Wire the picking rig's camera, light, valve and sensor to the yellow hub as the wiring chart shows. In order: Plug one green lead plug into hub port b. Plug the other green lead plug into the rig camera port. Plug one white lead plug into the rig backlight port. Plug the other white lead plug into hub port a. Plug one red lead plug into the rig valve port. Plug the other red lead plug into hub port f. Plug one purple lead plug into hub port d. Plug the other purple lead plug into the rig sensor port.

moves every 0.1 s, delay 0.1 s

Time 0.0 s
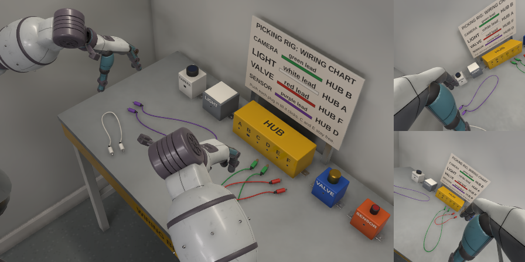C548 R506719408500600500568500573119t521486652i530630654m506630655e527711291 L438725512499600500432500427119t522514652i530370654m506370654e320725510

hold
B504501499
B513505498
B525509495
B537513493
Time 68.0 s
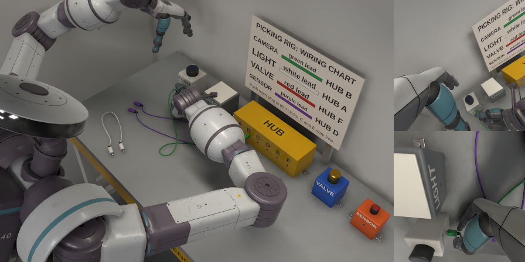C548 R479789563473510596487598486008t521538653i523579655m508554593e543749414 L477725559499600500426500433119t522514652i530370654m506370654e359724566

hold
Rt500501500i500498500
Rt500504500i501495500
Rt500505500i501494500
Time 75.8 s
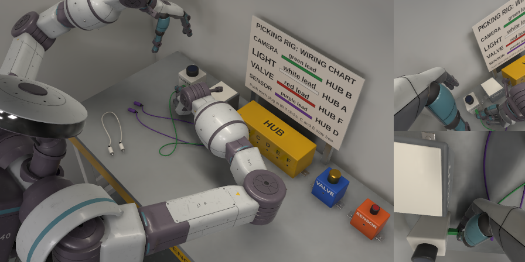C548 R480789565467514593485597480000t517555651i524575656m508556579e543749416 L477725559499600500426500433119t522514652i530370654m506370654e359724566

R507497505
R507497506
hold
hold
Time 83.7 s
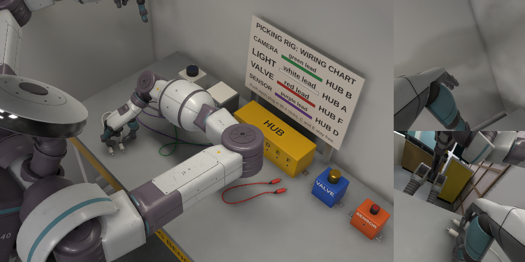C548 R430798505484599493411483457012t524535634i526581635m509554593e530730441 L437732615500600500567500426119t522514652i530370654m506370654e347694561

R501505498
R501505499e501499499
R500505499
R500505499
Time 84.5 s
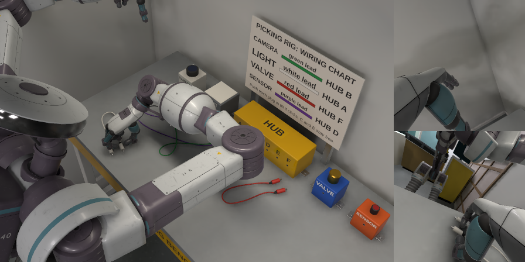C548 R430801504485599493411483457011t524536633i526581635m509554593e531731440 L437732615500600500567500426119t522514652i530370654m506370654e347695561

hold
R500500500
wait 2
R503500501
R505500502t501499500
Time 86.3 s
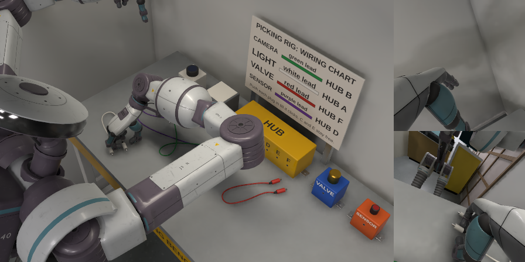C548 R435802506500600500410500456012t524535633i526581635m509554593e530722442 L437732615500600500567500426119t522514652i530370654m506370654e347695561

Ri499499500
Rt500504500i500496500
Rt500505500i500495500
Ri500495500
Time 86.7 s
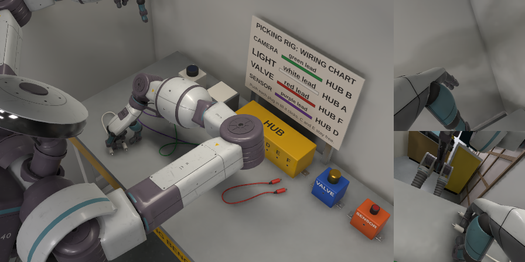C548 R435802506500600500410500456011t524536633i526580635m509554593e530722442 L437732615500600500567500426119t522514652i530370654m506370654e347695561

Ri500495500
Ri500495500
Rt500502500i501495500
Rt500503500i501495500
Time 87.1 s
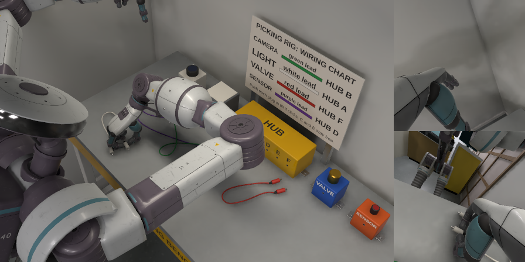C548 R435802506500600500410500456003t524540633i527574635m509554593e530722442 L437732615500600500567500426119t522514652i530370654m506370654e347695561

Rt500501500i500499500
Rt500502498i500498498m500500499
R500501500t501505497i501495497m500500496
Rt501508496i501493496
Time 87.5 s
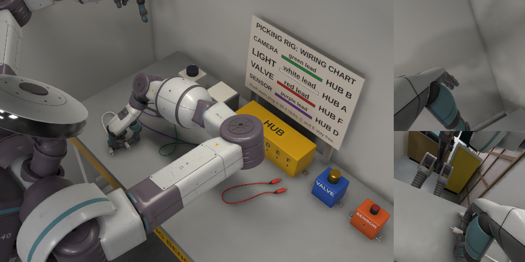C548 R435802506500600500410500456001t524541633i527571635m509554593e530722442 L437732615500600500567500426119t522514652i530370654m506370654e347695561

R500501500m500500496
R500501500t501508497i501493497m500500496
R500501500m500500496
R500502500m500500496
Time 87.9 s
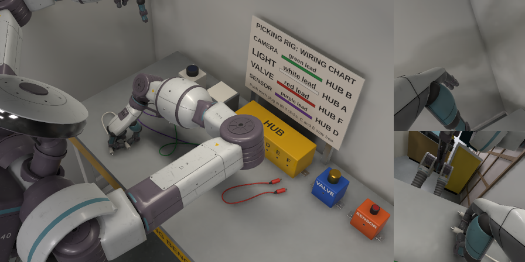C548 R435802506500600500410500456000t524542632i527570635m509554588e530722442 L437732615500600500567500426119t522514652i530370654m506370654e347695561

Rm500500496
hold
Rm500500496
hold
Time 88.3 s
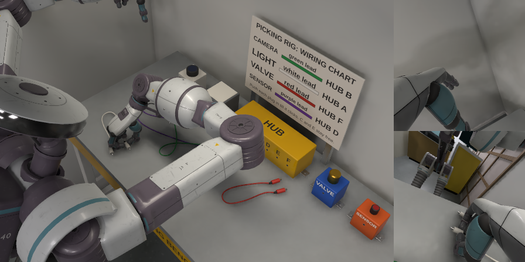C548 R435802506500600500410500456000t524542632i527570635m509554582e530722442 L437732615500600500567500426119t522514652i530370654m506370654e347695561

hold
R501488500500499500500m500501499
R502476501500496500500
R507471502500487500500
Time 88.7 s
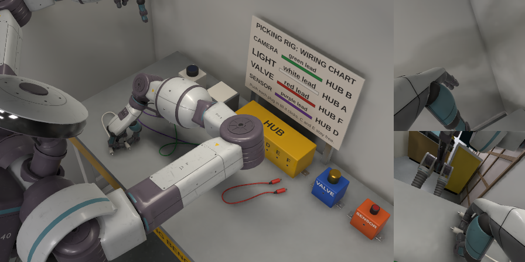C548 R435802505500600500410500456000t524542632i527570635m509554579e530721442 L437732615500600500567500426119t522514652i530370654m506370654e347695561

R512474502500477500500
R519480504500471499500
R523485506499469499500
R526490506499469499500
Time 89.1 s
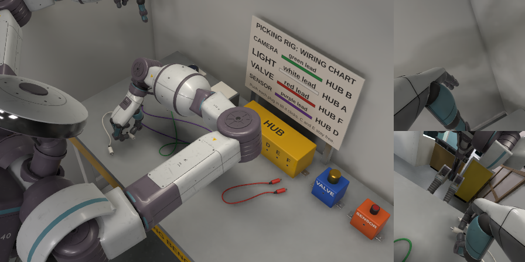C548 R440789507499600501427500432000t524543632i527570635m509555579e527717445 L437732615500600500567500426119t522514652i530370654m506370654e347695561

R527493506499469499500
R528497506499468498500
R529499506500468498500e488489512
R529500506500468498500e487473510
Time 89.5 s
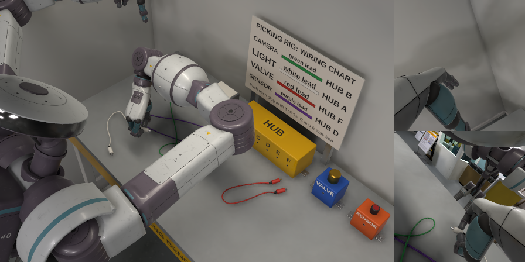C548 R452786509499600500465500406000t524543632i527570635m509555579e523716450 L437732615500600500567500426119t522514652i530370654m506370654e347695561

R529500506500468498500e486462508
R528500506500468498500e486462506
R528502506500469498500e486462504
R528503506500470498500e490470501
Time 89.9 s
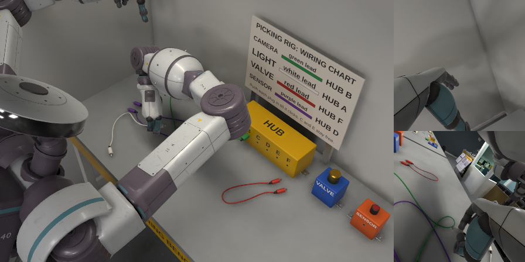C548 R464786512500600500511500401000t524543632i527570635m509555579e518703453 L437732615500600500567500426119t522514652i530370654m506370654e347694561

R526501506501472499500e497481497
R522502504501476499500e502493496
R518501503501480499500e504494494
R514501502501485499500
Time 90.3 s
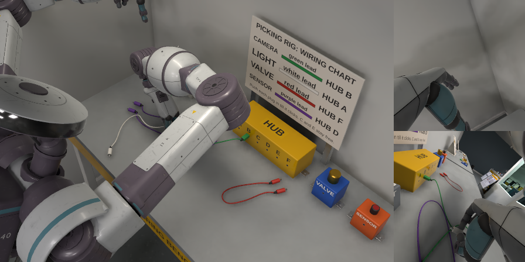C548 R474787514500600500546500411000t524543632i527570635m509555579e517695451 L437732615500600500567500426119t522514652i530370654m506370654e347695561

R510501502500489499500
R505501501500494499500
hold
R500500500
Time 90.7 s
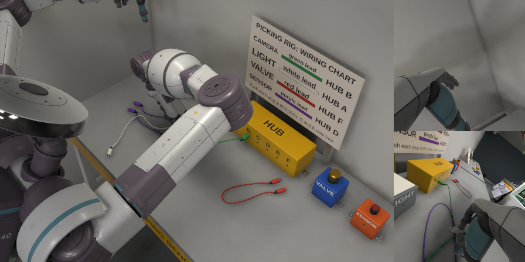C548 R479787515501600500563500423000t524543632i527570635m509555579e518694450 L437732615500600500567500426119t522514652i530370654m506370654e347695561

hold
hold
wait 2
R509500507
R518500514
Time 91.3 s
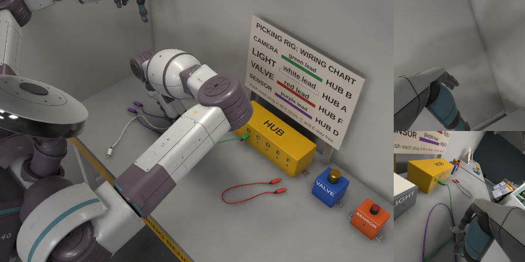C548 R480787515501600500563500423000t524543632i527570635m509555579e518693450 L437732615500600500567500426119t522514652i530370654m506370654e347695561

R527500521500501500500
R532501526
R533503528500502500500
R531506526
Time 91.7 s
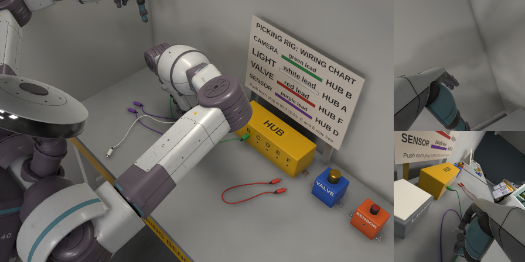C548 R492788525500600500562500422000t524543632i527570635m509555579e517696451 L437732615500600500567500426119t522514652i530370654m506370654e347695561

R526510522
R520511518501500499500
R514509513
R510505510e499509503
